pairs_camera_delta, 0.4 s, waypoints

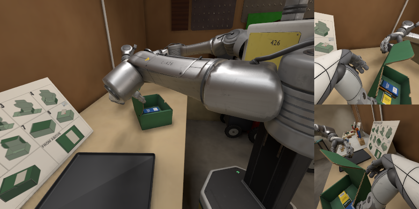R -132 -135 829, 59 79 -18, -68 36 -64, 74, tips 11 7 134, 25 97 136, 6 97 135, -11 97 131. L -92 -25 600, 40 29 87, 88 15 -46, 74, tips 11 -6 134, 25 -96 135, 6 -97 135, -12 -98 131. Camera 1263, -4 -90 -43

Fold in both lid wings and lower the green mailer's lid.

R: position x=+2 y=+2 z=-2 rotation rx=-0.1 ry=+0.2 rz=+0.1 grip=-3 thumb thumb_x=+0 thumb_y=+3 thumb_z=+0 index index_x=+0 index_y=-1 index_z=+0 middle middle_x=+0 middle_y=-1 middle_z=+0 ring ring_x=+0 ring_y=-1 ring_z=+0 | L: position x=+2 y=-2 z=+4 rotation rx=+0.1 ry=-0.2 rz=-0.1 grip=-3 thumb thumb_x=+1 thumb_y=-4 thumb_z=+0 index index_x=+0 index_y=+0 index_z=+0 middle middle_x=+0 middle_y=+1 middle_z=+0 ring ring_x=+0 ring_y=-1 ring_z=+0
